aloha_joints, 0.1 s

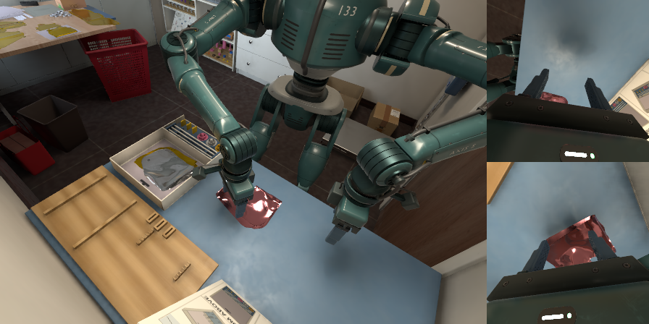R joints 78 12 -97 72 -98 79 101, 500 -23 830, -1 -1 -100, -62 -78 2, 75. L joints 102 43 -117 97 96 -71 -40, 483 227 903, 1 1 -100, 100 -1 1, 70. Torso joints 395. Base. Camera 820 120 1371, -63 -25 -74, -45 89 8
[1.775, 0.759, -2.042, 1.686, 1.677, -1.232, -0.706, 0.64, 1.363, 0.201, -1.689, 1.264, -1.712, 1.375, 1.760, 0.69, 0.395, 0.000, 0.000, 0.000]

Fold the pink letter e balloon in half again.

[1.775, 0.759, -2.042, 1.686, 1.677, -1.232, -0.706, 0.64, 1.343, 0.194, -1.698, 1.245, -1.725, 1.356, 1.752, 0.69, 0.395, 0.000, 0.000, 0.000]
